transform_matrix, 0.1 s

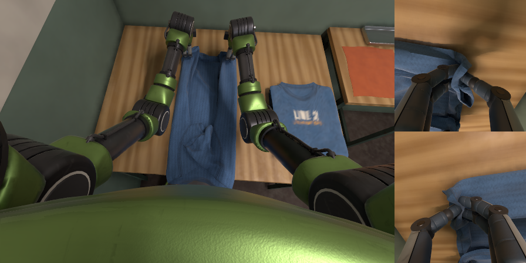R 739 -104 47, 9 4 -99, -99 4 -9, 0, tips 0 -5 142, 12 6 144, -12 7 144. L 742 93 48, 9 -4 -99, 99 4 9, 0, tips 0 8 143, 12 -8 145, -12 -7 145. Base. Camera 90 4 727, 34 3 -94, 7 -100 0
right matrix: -0.039 -0.995 0.094 0.739 -0.998 0.043 0.035 -0.104 -0.039 -0.093 -0.995 0.047; gripper: 0.000; thumb: 0.000 -0.005 0.142; index: 0.012 0.006 0.144; middle: -0.012 0.007 0.144
left matrix: -0.038 0.995 0.094 0.742 0.998 0.042 -0.037 0.093 -0.040 0.092 -0.995 0.048; gripper: 0.000; thumb: 0.000 0.008 0.143; index: 0.012 -0.008 0.145; middle: -0.012 -0.007 0.145
base: 0.000 0.000 0.000

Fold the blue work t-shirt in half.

right matrix: -0.048 -0.994 0.102 0.731 -0.998 0.051 0.035 -0.105 -0.040 -0.100 -0.994 0.058; thumb: 0.000 0.012 0.132; index: 0.012 -0.006 0.138; middle: -0.012 -0.007 0.137
left matrix: -0.047 0.994 0.102 0.732 0.998 0.051 -0.035 0.093 -0.040 0.100 -0.994 0.060; thumb: 0.000 -0.012 0.132; index: 0.012 0.008 0.137; middle: -0.012 0.009 0.137
